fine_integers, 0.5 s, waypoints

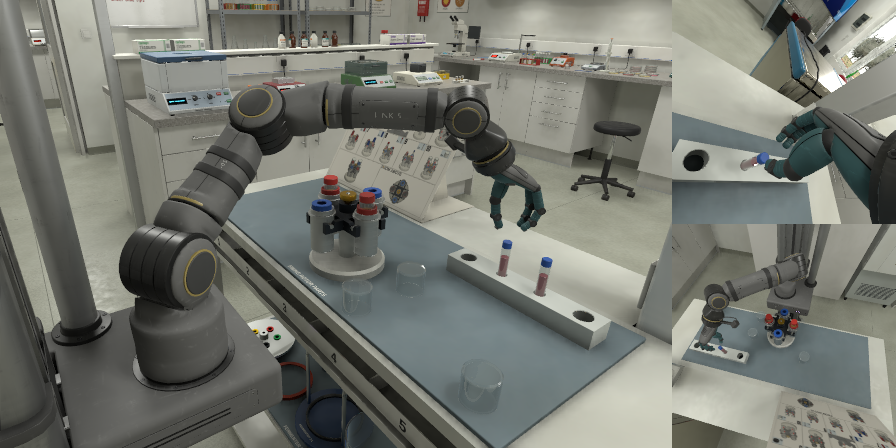R 580 -171 143, 0 0 -100, 87 -50 0, 27, tips 13 19 104, 18 59 105, 4 60 105. Base. Camera -66 -589 462, 51 75 -42, 83 -56 1
58012,-17111,14275,-27210,-15693,45,2748,1295,1936,10404,1787,5929,10509,355,5958,10512,0,0,0

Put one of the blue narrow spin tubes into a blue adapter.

58012,-17111,10875,-27191,-15833,-29,2480,1295,2136,10404,1787,5729,10510,355,5658,10512,-16,14,-1
